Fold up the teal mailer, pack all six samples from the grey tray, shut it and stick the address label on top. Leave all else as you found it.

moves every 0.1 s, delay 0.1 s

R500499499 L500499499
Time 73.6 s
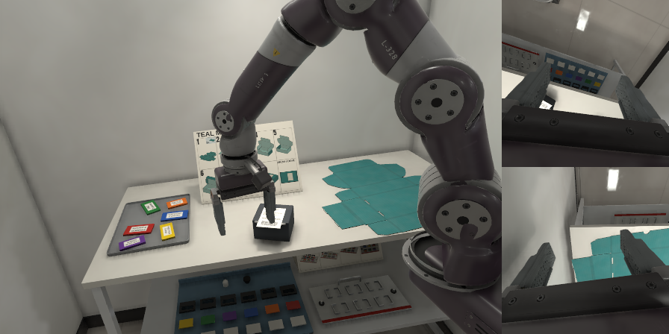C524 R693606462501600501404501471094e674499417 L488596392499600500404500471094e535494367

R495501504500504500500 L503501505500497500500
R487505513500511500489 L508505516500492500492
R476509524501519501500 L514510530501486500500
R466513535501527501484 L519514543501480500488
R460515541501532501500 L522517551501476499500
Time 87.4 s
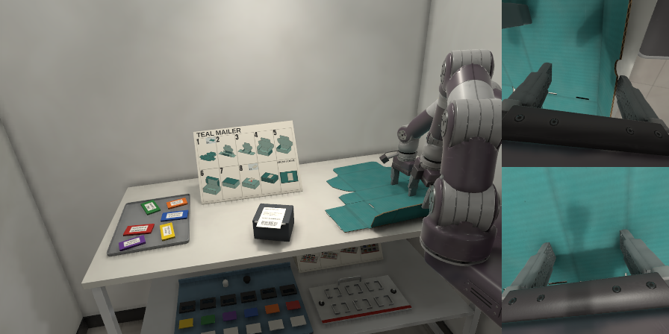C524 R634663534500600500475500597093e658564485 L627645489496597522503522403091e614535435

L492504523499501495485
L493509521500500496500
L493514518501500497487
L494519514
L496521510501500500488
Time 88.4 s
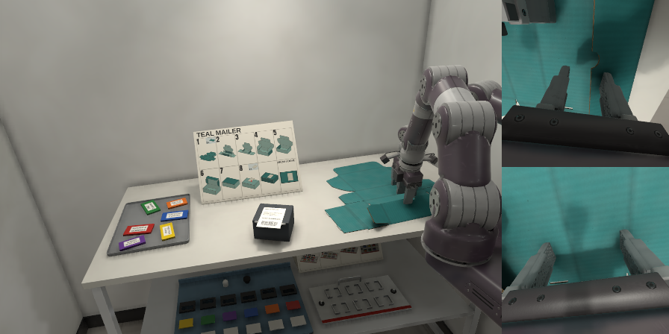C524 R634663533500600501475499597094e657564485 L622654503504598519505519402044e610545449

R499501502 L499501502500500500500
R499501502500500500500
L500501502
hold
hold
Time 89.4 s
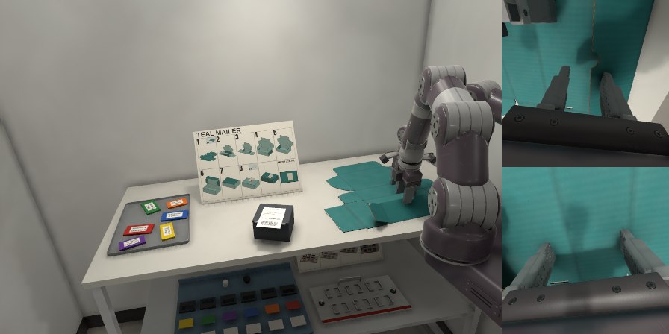C524 R634663534500600501475499597094e657564484 L622654503504598518505518402044e610545449

L505483479496501501500
L507481474494500501500
R501501498 L508485471493500501500
R506496493499500500500 L509489468491500502500
R512489487 L507490467489500503500
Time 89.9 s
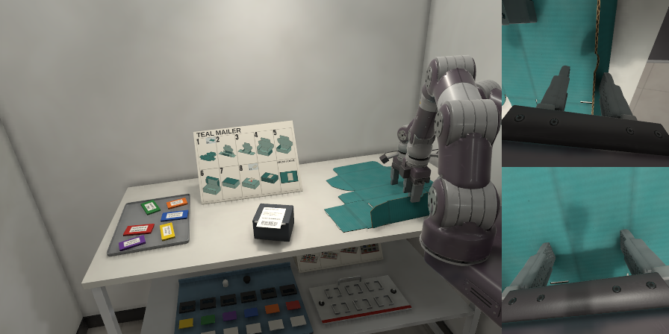C524 R634663534500600501475499597094e657563484 L625647493503599512504512401044e611538442

R522477481 L497488474492499502500
R531469476 L482486482496497500500
R537466473 L465485482499489500500
R540468471 L453487476499479500497
R542469470499501499500 L448492470499469500507
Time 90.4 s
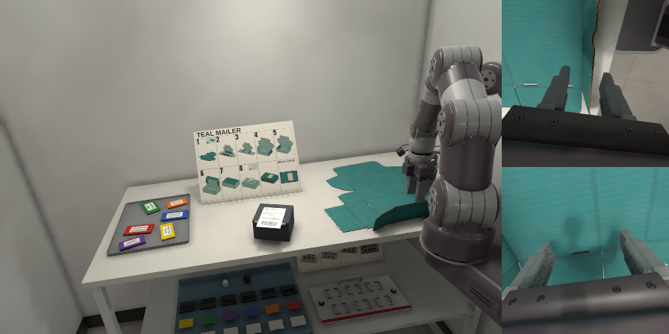C524 R646652525499600501475499597094e665547477 L619641481501600502510502401044e607532435

R541472467499503499500 L448496468499465500490
R538478462499510499500 L457498472499469501495
R534485455499516499473 L470498479499477501500
R532490451499521499500 L484499489499487502500
R529493450499523499460 L494499496
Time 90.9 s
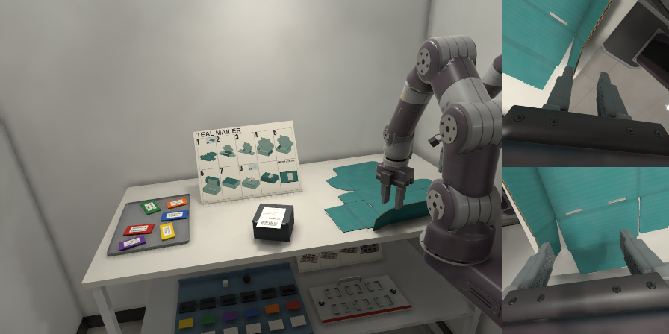C524 R666640506499600501488499599085e678529463 L596639468502600501558500419036e596526425

R523495459499519499469
R517496470499514499500
R509498483 L500500499
R503499494499503500500
hold
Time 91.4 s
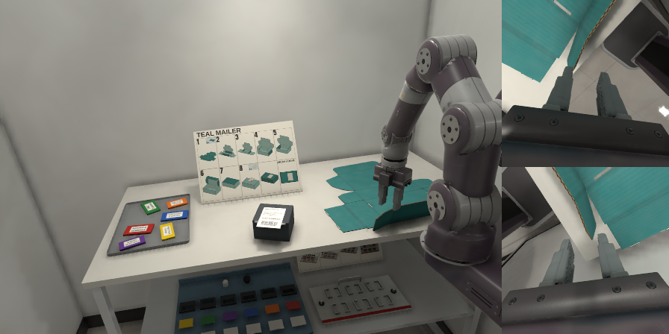C524 R677638488500600501516499599036e683522451 L594639467500600501562500421036e596526425

hold
hold
hold
L500499498
L500499497
hold
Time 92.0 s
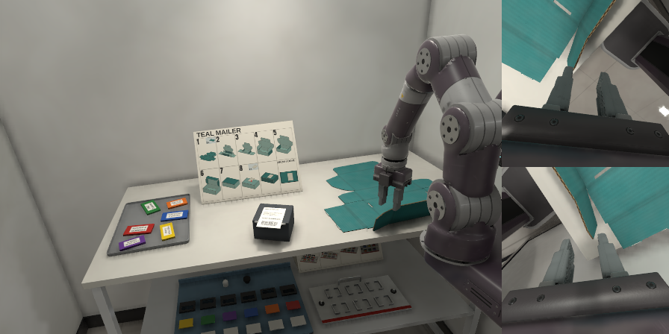C524 R677638488500600500517500599036e684522451 L594639467500600501562500421036e596526425

hold
hold
R497512502500492500500 L493510508500510500500
R494525504500485500500 L488521515500519500500
R495533504500488500500 L490530512499515500500
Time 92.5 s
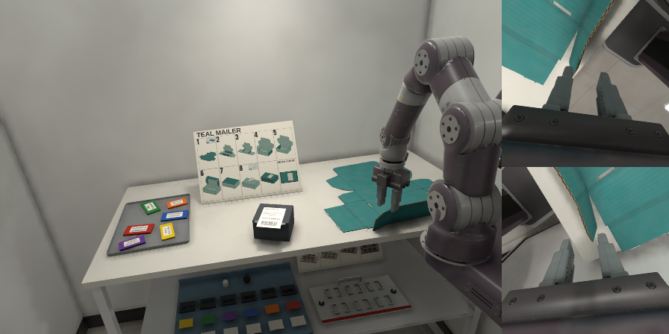C524 R676641489500600500510500600036e683523453 L592641469500600501554501416036e595527426

R498532501500495500475 L496533504500506500475
R500521498 L500522499
hold
R500499498501500500500
R500499499501499500500 L500499499
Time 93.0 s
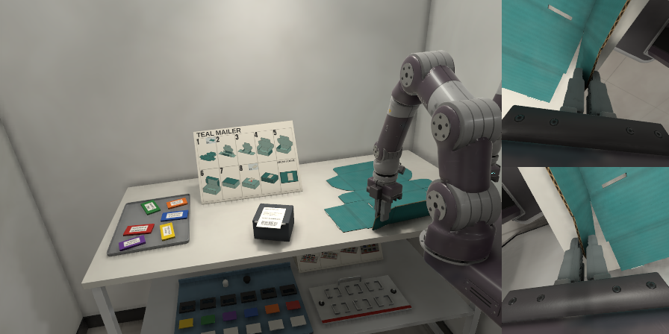C524 R675652490500600499502501600011e680531463 L591652471500600500546500411011e593534436

R500500502500494500500 L499500502500505500500
R500500505500487500500 L498500506500513500500
R498498511500474500500 L497499511500527500500
R496497515500462500500 L496498515500538500500
R493497517500457501500 L498497518500544500500
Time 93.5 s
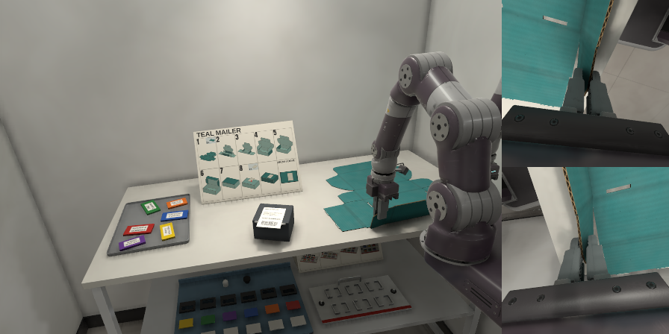C524 R675652493500600500475500597011e680531464 L590652474500600500520500402011e593535438

R490497516500456501500 L501497518500545500500
R488497513500456501500 L505497518501545500500
R486497511500455500500 L508497516501545500500
R484498508500455500500 L511497515500545499500
R482498506500456501497 L513497513500545499497
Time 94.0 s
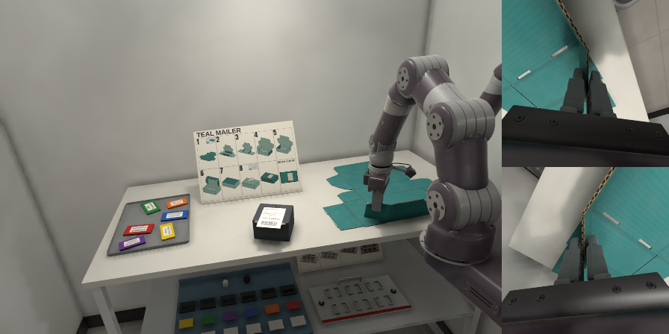C524 R669650501501600500413501548011e678533466 L592650484500600500442500418011e594537442

R481498504500456501497 L515498511501545500500
R481498502500456501500 L516498510501545500500
R480499502500455501500 L518499510500545500500
R478501503500455501500 L519500512500544500500
R477502501500456501500 L520502511500544499500
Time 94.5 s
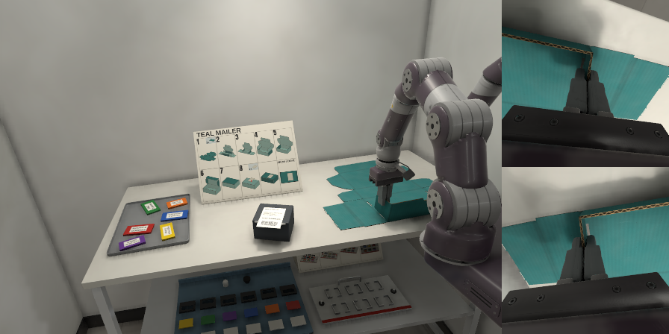C524 R659650503500600500405500470007e672535467 L600650490500600500401500487007e598539445

R477502497500456500500 L522503508500545499500
R477502493500456501500 L524502503501545499500
R478502488500456501497 L525502498501544499497
R480502483500458502500 L525502494501543499496
R481502481500461502500 L526501492501539498500
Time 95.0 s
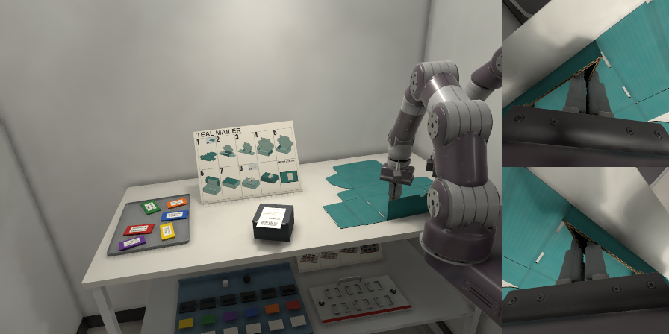C524 R649651500503600500457501410008e665537466 L610651492498600499423500564008e604542447

R502499503500507500500 L497499501500493500500
hold
R506501505
hold
L498498497500499500500
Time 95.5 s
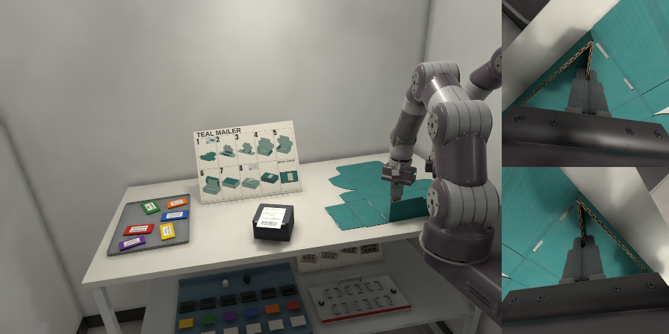C524 R648651500503600499459501409004e665537466 L610651492498600499425500566004e605542447

L498499497500499500496
R501500498500498500503 L500500498500501500503
R495501496500493501500 L506500498501507499500
R490501493501489503500 L512500497502512498500
R491500491501487502500 L511500495501514498500
